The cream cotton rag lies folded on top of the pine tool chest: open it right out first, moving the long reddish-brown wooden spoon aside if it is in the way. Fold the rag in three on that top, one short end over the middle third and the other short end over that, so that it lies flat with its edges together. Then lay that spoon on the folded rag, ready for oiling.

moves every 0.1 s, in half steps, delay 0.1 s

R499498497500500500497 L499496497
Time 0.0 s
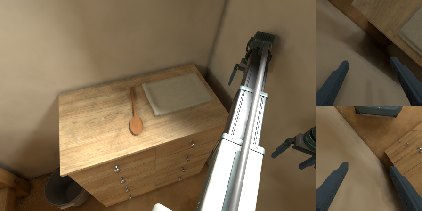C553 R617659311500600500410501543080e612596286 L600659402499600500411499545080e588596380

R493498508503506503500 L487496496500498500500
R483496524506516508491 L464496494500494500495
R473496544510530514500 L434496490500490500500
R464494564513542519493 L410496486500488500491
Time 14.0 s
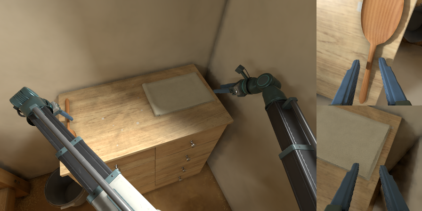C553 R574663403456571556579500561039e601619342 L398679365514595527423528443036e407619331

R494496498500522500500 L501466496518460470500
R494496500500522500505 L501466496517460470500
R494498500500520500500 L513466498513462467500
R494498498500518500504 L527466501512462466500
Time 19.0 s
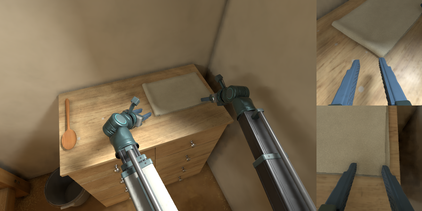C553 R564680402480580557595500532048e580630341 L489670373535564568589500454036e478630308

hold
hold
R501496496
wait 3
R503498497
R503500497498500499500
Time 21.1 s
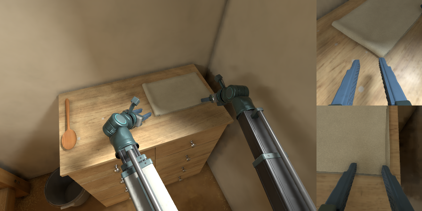C553 R564681402481581556595500532048e580630342 L489670373535564568589500454036e478630308

hold
hold
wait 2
R501500498498500499500
R501502498
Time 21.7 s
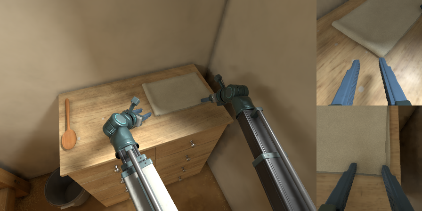C553 R564681402481582555595500532048e580630342 L489670373535564568589500454036e478630308

R501500498498500499500
hold
hold
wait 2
R501500498498500499500
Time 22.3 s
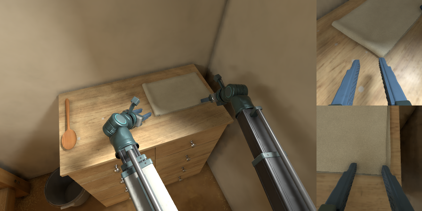C553 R564682402482582554595500532048e579630343 L489670373535564568589500454036e478630308

hold
R501500498498500499500
hold
hold
hold
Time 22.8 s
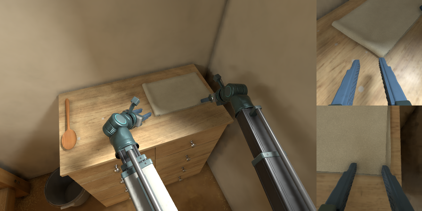C553 R564682402482583553595500532048e579630344 L489670373535564568589500454036e478630308

R501498496500500500490
hold
R501498498
hold
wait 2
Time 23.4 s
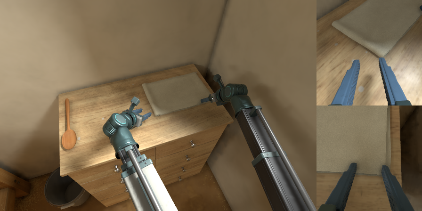C553 R564682402482583553595500532048e579630344 L489670373535564568589500454036e478630308

hold
hold
R501498498500500500490
hold
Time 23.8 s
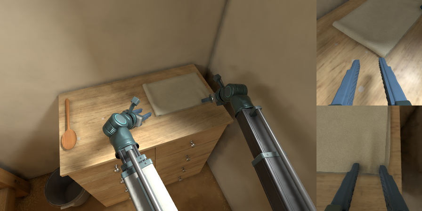C553 R564682402482583553595500532032e579630343 L489670373535564568589500454036e478630308

hold
hold
R501498498500500500490
hold
R501496498502500501490
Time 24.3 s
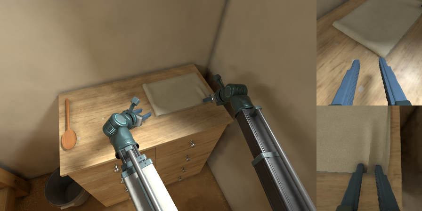C553 R564682402482583553595500532019e579630343 L489670373535564568589500454036e478630308

hold
hold
R503496499500500500495
hold
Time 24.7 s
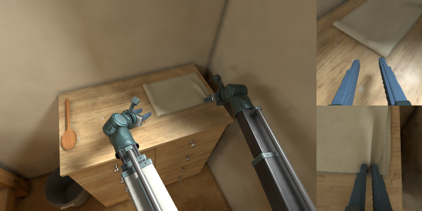C553 R564682402482583553595500532009e579630343 L488670373535564568589500454036e478630308

hold
hold
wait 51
R496488499508498503500
R491478501515496505500
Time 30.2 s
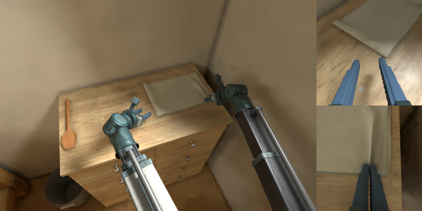C553 R564682402482582554595500532002e579630343 L489670373535564568589500454036e478630308

R484466505522496510500
R475454511528496512500
R462446519532494511500
R447446524530494510500
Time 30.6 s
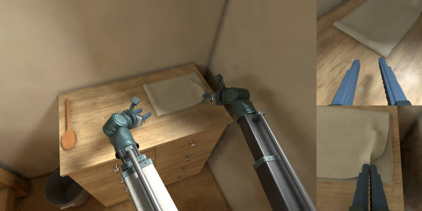C553 R560674404475571566594500535002e580630338 L489670373535564568589500454036e478630308

R429464529518492508500
R416484535508490503500
R411504538496490499500
R414514534491490497500
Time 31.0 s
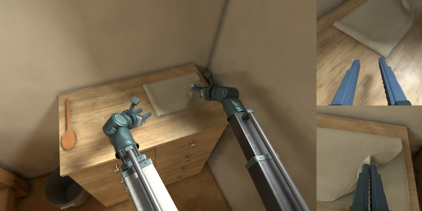C553 R544669411468562571591500541002e571630340 L488670373535564568589500454036e478630308

R430518525489494496500
R451516515489496494533
R477508505
R494500500
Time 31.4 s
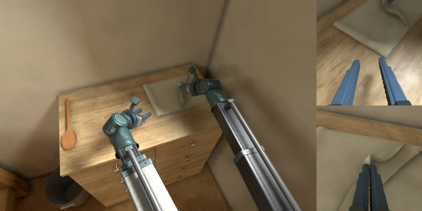C553 R531673416468569565589500545002e559630350 L489670373535564568589500454036e478630308

hold
L501496498
hold
R503494497 L503496499502500501500
